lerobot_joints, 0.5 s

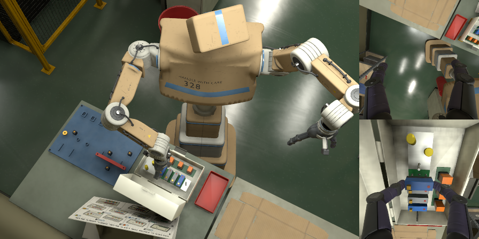R joints 94 17 -116 95 -65 1 11, 383 -176 109, 0 -1 -100, -91 41 -1, 49, tips 0 -33 145, 0 32 146. L joints 155 3 141 70 85 76 -42, 378 374 517, 0 0 -100, 0 -100 0, 126, tips 0 75 146, 0 -74 147. Torso joints 650. Base. Camera 882 -37 1718, -43 -5 -90, -8 100 -1
{"right_j1.pos": 93.8, "right_j2.pos": 17.3, "right_j3.pos": -116.0, "right_j4.pos": 95.0, "right_j5.pos": -65.2, "right_j6.pos": 0.8, "right_j7.pos": 11.2, "right_grip.pos": 39, "right_thumb_x.pos": 0.0, "right_thumb_y.pos": -33.4, "right_thumb_z.pos": 145.3, "right_index_x.pos": 0.0, "right_index_y.pos": 32.4, "right_index_z.pos": 146.2, "left_j1.pos": 155.0, "left_j2.pos": 2.6, "left_j3.pos": 141.3, "left_j4.pos": 69.6, "left_j5.pos": 84.9, "left_j6.pos": 76.3, "left_j7.pos": -41.9, "left_grip.pos": 100, "left_thumb_x.pos": 0.0, "left_thumb_y.pos": 74.5, "left_thumb_z.pos": 146.0, "left_index_x.pos": 0.0, "left_index_y.pos": -74.1, "left_index_z.pos": 146.5, "t1.pos": 650.3, "forward.pos": 0.0, "left.pos": 0.0, "turn_left.pos": 0.0}

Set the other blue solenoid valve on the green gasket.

{"right_j1.pos": 93.5, "right_j2.pos": 17.9, "right_j3.pos": -116.1, "right_j4.pos": 95.4, "right_j5.pos": -64.8, "right_j6.pos": 0.2, "right_j7.pos": 10.9, "right_grip.pos": 27, "right_thumb_x.pos": 0.0, "right_thumb_y.pos": -7.4, "right_thumb_z.pos": 137.4, "right_index_x.pos": 0.0, "right_index_y.pos": -5.6, "right_index_z.pos": 132.2, "left_j1.pos": 154.9, "left_j2.pos": 2.6, "left_j3.pos": 141.3, "left_j4.pos": 69.6, "left_j5.pos": 84.9, "left_j6.pos": 76.3, "left_j7.pos": -41.9, "left_grip.pos": 100, "left_thumb_x.pos": 0.0, "left_thumb_y.pos": 74.5, "left_thumb_z.pos": 146.0, "left_index_x.pos": 0.0, "left_index_y.pos": -74.1, "left_index_z.pos": 146.5, "t1.pos": 650.3, "forward.pos": 0.0, "left.pos": 0.0, "turn_left.pos": 0.0}
